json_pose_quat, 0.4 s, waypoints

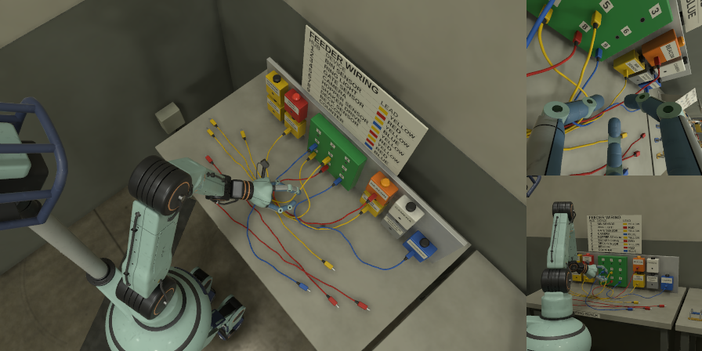R 467 -121 150, 61 -66 -45, -49 -75 44, 31, tips 0 -24 146, 21 11 146, -20 12 147. Base. Camera 96 -373 1343, 28 28 -92, 63 -78 -5
{"arm": {"position": [0.467, -0.121, 0.150], "rotation": [0.327, 0.840, -0.131, 0.412], "gripper": 0.031, "thumb": [0.000, -0.024, 0.146], "index": [0.021, 0.011, 0.146], "middle": [-0.020, 0.012, 0.147]}, "base": [0.000, 0.000, 0.000]}

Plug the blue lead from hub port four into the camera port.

{"arm": {"position": [0.362, -0.185, 0.133], "rotation": [0.402, 0.798, -0.316, 0.319], "middle": [-0.020, 0.012, 0.146]}}
